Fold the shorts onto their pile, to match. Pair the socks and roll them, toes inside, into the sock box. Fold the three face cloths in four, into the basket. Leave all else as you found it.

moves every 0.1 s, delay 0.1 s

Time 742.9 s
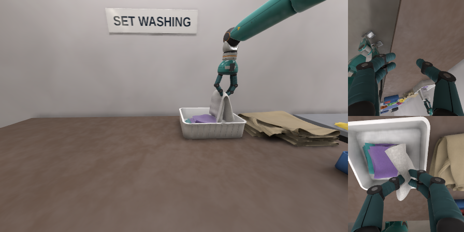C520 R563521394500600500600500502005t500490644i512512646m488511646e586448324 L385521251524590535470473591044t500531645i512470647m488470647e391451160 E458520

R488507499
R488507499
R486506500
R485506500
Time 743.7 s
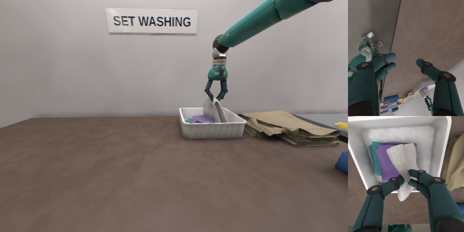C520 R551527393500600500600500502005t500490644i512512646m488511646e579451326 L385521251524590535470473591044t500531645i512470647m488470647e391451160 E458520

R485507500
R487508499
R488508499
R488508499499500500500
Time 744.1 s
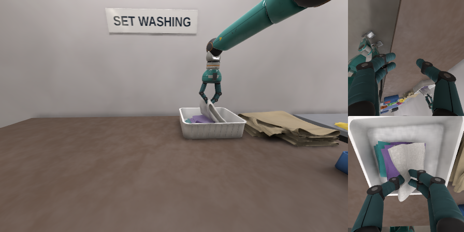C520 R545530393500600501600500502005t500490644i512512646m488511646e576452328 L385521251524590535470473591044t500531645i512470647m488470647e391451160 E458520

R491506500
R494504500
hold
R499500500
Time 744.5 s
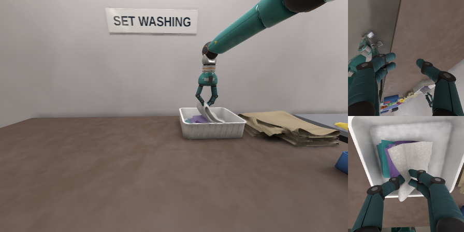C520 R542532393500600500600500502005t500490644i512512646m488511646e573453328 L385521251524590535470473591044t500531645i512470647m488470647e391451160 E458520

hold
hold
R497503500
R494505500
R491508499
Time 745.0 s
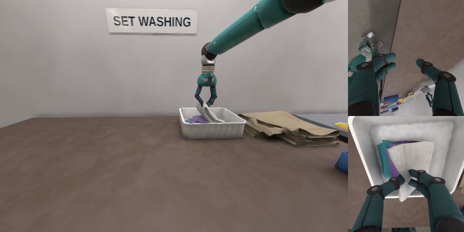C520 R540533393500600500600500502005t500490644i512512646m488511646e572454329 L385521251524590535470473591044t500531645i512470647m488470647e391451160 E458520

R489510499
R487512500
R487513500
R488513500500500498500
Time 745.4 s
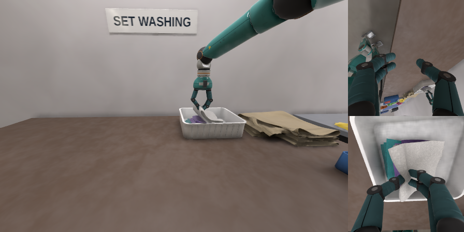C520 R535538393500600500600500502005t500490644i512512646m488511646e568457330 L385521251524590535470473591044t500531645i512470647m488470647e391451160 E458520

R488513499501500497500
R489512499501500496500
R491511500500500495500
R493510500500500496500
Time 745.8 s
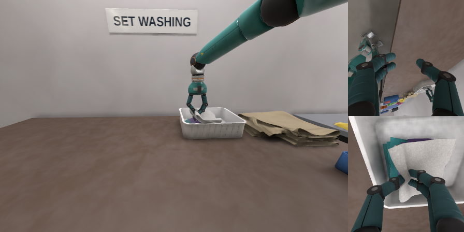C520 R530544393506600500600494502005t500490644i512512646m488511646e561461331 L385521251524590535470473591044t500531645i512470647m488470647e391451160 E458520

R494509500500500497500
R495507500500500498500
R496507500500500498500
R497505500500500498500
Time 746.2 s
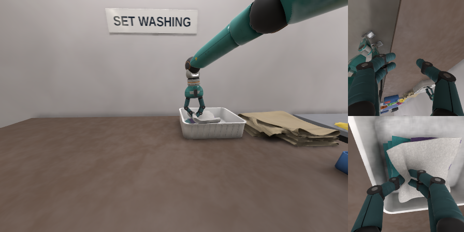C520 R528547393510599500599490502005t500490644i512512646m488511645e557464331 L385521251524590535470473591044t500531645i512470647m488470647e391451160 E458520

R498504500500500498500
hold
hold
hold
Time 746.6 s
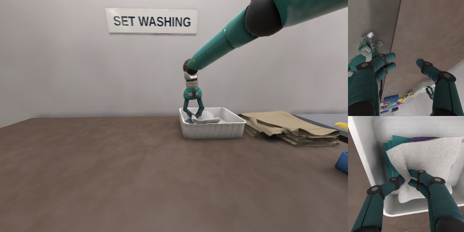C520 R528548393512599500599488502005t500490644i512512646m488511645e555465331 L385521251524590535470473591044t500531645i512470647m488470647e391451160 E458520

Rt500510495i500490496m500491497
Rt500505498i500495498m500496499
R499500500t500497501i500501500m500502501
R498499500t500494501i500503500m500504501
Rt500492501i500506500m500507501
R498499500t500493500i500506500m500507500
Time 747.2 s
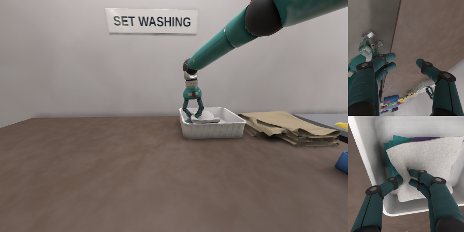C520 R527548393512599500599488502014t500483645i512515646m488514646e555464331 L385521251524590535470473591044t500531645i512470647m488470647e391451160 E458520

Rt500493500i500508500m500509500
R498499500t500497500i500507501m500505500
Rt500497500m500504500
R498499500i500502500
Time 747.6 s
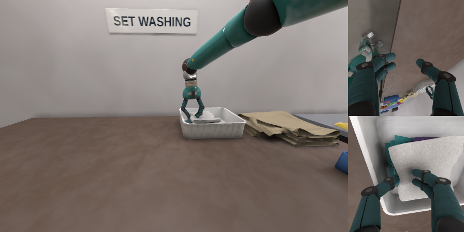C520 R527547393512599500599488502027t500478646i512522647m488521646e554464331 L385521251524590535470473591044t500531645i512470647m488470647e391451160 E458520

R498499500t500496500i500503500m500504500
R498499500
R498499500t500496500i500503500m500504500
R497498500t500498500
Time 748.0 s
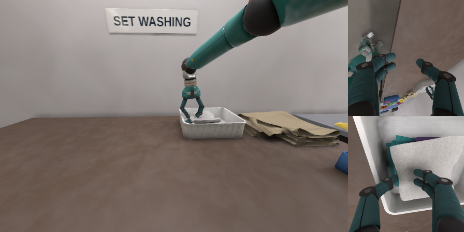C520 R526547393512599500599488502034t500474646i512525647m488525646e554464331 L385521251524590535470473591044t500531645i512470647m488470647e391451160 E458520

R496496500t500497500i500503500m500503500
R494495500
R494493500500500499500t500497500i500503500m500503500
R495492500m500502500
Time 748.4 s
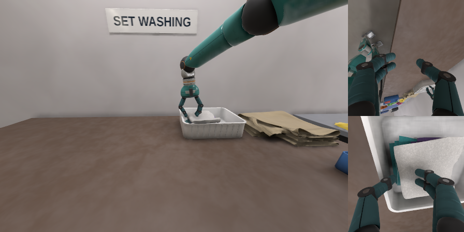C520 R524545393512599500599488502040t500471646i512528647m488528646e552464331 L385521251524590535470473591044t500531645i512470647m488470647e391451160 E458520

R498490500500500501500t500498500i500503500m500503500e500491499
R501489500500500504500m500502500
R504486500500500505500t500498500i500503500m500503500
R506484500500500505500t500498500m500502500
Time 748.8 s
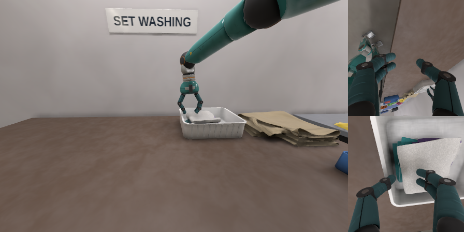C520 R524540393508600500600492502044t500469646i512530647m488530646e555459331 L385521251524590535470473591044t500531645i512470647m488470647e391451160 E458520

R506482500500500506500t500497500i500503500m500503500
R507482500500500506500i500502500m500502500
R509483501500500504500t500497500i500502500m500502500
R510483502
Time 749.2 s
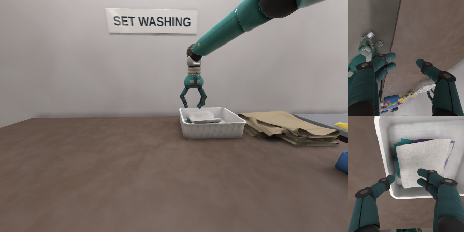C520 R527532393500600501600499502049t500466646i512533647m488533646e563454330 L385521251524590535470473591044t500531645i512470647m488470647e391451160 E458520

R512482503t500498500i500502500m500502500
R515481504
R516482505t500498500i500503500m500503500
R515484504i500502500m500502500
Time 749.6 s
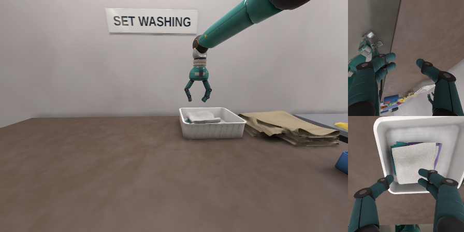C520 R533524394500600500600500502053t500464646i512534647m488535646e567451329 L385521251524590535470473591044t500531645i512470647m488470647e391451160 E458520

R513487504t500498500i500503500m500502500
R509490503t500498500i500502500
R505495502
R502498500m500501500
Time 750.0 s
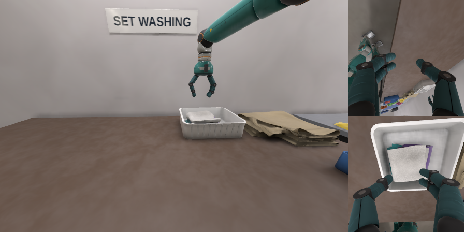C520 R537520395500600500600500502057t500462646i512537647m488536646e568450328 L385521251524590535470473591044t500531645i512470647m488470647e391451160 E458520

hold
R500500500
hold
R503499493t500497500i500503500m500503500
R508496481
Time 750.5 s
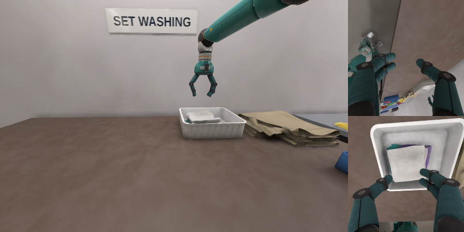C520 R537520395500600500600500502058t500462646i512537647m488537646e570449328 L385521251524590535470473591044t500531645i512470647m488470647e391451160 E458520

R512494472t500495500i500505500m500505500
R513494469
R513494469t500495500i500505500m500506500e533487485
R513494470
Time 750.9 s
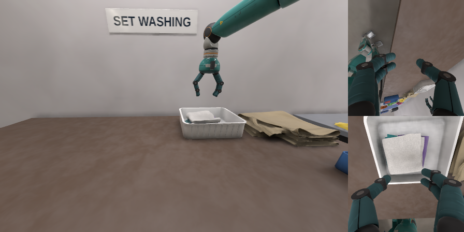C520 R542518383500600501600500502067t500457646i512541647m488541646e585443322 L385521251524590535470473591044t500531645i512470647m488470647e391451160 E458520

R513494470t500495500i500505500m500506500
R513494470t500496500i500504500
R513493470t500495500i500506500m500505500
R513494470t500496500
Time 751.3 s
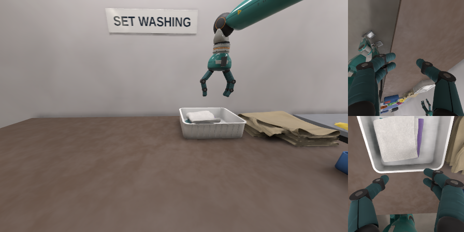C520 R547515370500600501600500502077t500452646i512546647m488547646e599442315 L385521251524590535470473591044t500531645i512470647m488470647e391451160 E458520

R513494470t500495500i500506500m500505500
R514494470t500496500i500504500
R513494470t500495500i500505500m500506500
R513494470t500496500m500504500
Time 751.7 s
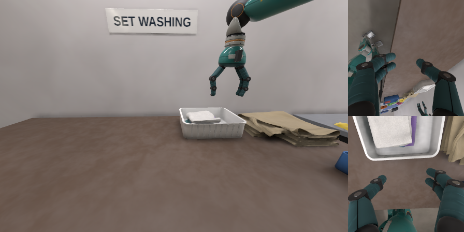C520 R553513357500600501600500502087t500447646i512552647m488552646e610444307 L385521251524590535470473591044t500531645i512470647m488470647e391451160 E458520

R513494470t500494500i500505500m500506500
R513494471t500496500m500504500
R513494470t500495500i500506500m500505500e522516480
R513494470i500504500e520517480
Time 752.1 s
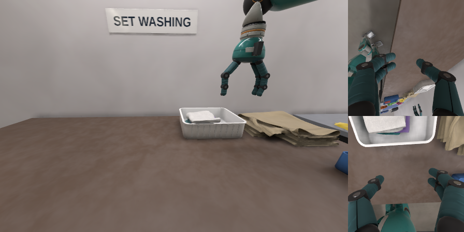C520 R559510344500600501600500502098t500442646i512557647m488557647e620449298 L385521251524590535470473591044t500531645i512470647m488470647e391451160 E458520

R513495470t500495500i500505500m500505500
R514495470
R510495477
R505498489
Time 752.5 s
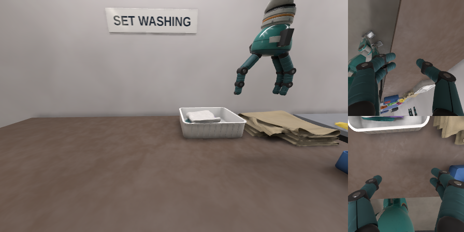C520 R564507331500600500600500502108t500437646i512562647m488562647e627455289 L385521251524590535470473591044t500531645i512470647m488470647e391451160 E458520

hold
hold
hold
E497505
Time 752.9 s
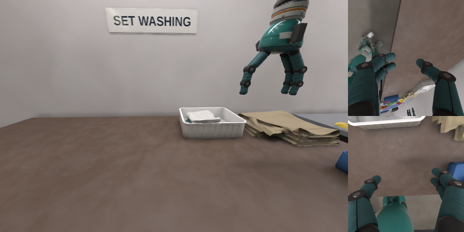C520 R565507330500600500600500502109t500436646i512562647m488562647e627455289 L385521251524590535470473591044t500531645i512470647m488470647e391451160 E458520

E490517
R500500500 E483526
E485524
hold
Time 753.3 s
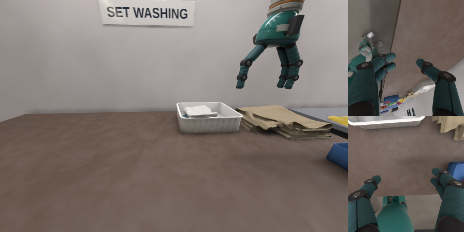C524 R560505333500600500600500506109t500436646i512562647m488562647e625453295 L384519246523590536466473590044t500531645i512470647m488470647e394449156 E455524

hold
hold
hold
hold
